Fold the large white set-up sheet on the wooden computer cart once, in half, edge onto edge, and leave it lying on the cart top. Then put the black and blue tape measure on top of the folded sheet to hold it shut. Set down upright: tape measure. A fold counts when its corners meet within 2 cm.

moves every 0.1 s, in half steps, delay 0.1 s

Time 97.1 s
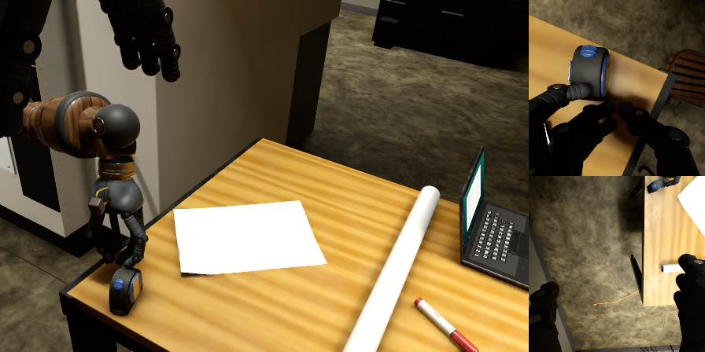C532 R468539343500600500547500588126t500425645i523574647m500574647r477574647e386502348 L446652415501594466401506516000t500509645i523464641m500492647r477495647e377618481

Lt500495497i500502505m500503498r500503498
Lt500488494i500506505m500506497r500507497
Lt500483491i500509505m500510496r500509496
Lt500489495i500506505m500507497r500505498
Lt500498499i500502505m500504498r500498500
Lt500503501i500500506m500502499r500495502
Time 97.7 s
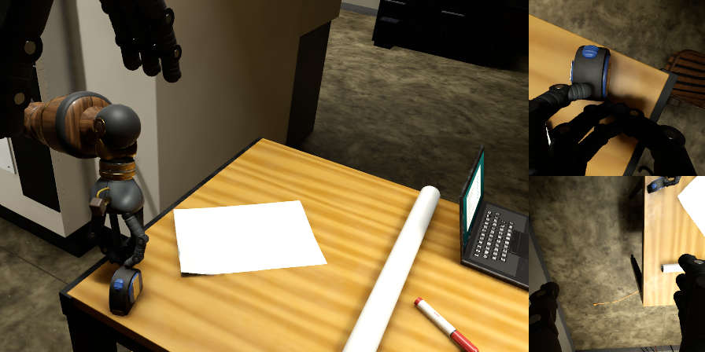C532 R469539343500600500547500588126t500425645i523574647m500574647r477574647e386502348 L446652415501594466401506516000t500504643i523466641m500491647r477503644e377618481

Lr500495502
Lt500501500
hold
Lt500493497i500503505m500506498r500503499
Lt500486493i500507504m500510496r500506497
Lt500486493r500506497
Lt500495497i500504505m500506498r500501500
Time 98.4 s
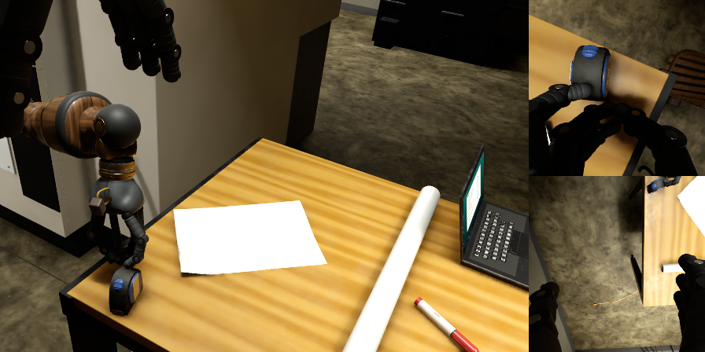C532 R469539343500600500547500588126t500425645i523574647m500574647r477574647e386502348 L446652415501594466401506516000t500504643i523466641m500491647r477502644e377618481

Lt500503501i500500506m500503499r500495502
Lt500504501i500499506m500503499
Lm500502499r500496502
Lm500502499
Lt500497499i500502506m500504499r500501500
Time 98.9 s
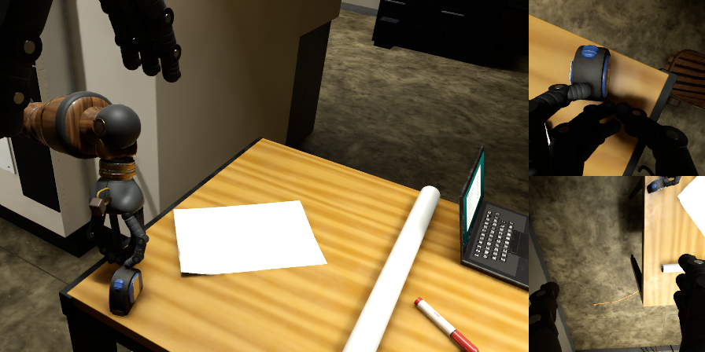C532 R468539343500600500547500588126t500425645i523574647m500574647r477574647e386502348 L446652415500594466401506516000t500507644i523465641m500492647r477498646e377618481

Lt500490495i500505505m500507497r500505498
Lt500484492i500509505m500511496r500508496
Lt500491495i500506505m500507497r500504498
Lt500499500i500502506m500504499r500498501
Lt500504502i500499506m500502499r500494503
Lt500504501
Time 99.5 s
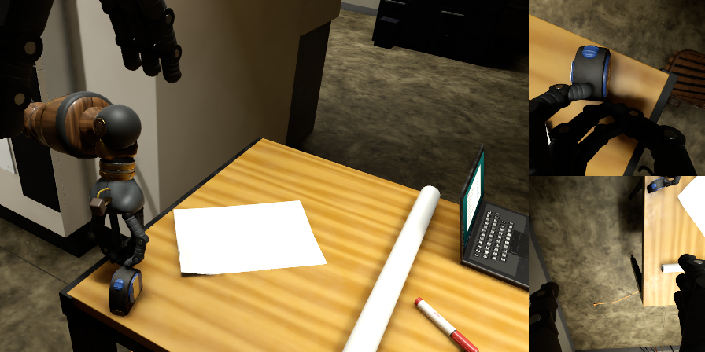C532 R469539342500600500547500588126t500425645i523574647m500574647r477574647e386502348 L446652415500594466401506516000t500504642i523466641m500491647r477502644e377618481

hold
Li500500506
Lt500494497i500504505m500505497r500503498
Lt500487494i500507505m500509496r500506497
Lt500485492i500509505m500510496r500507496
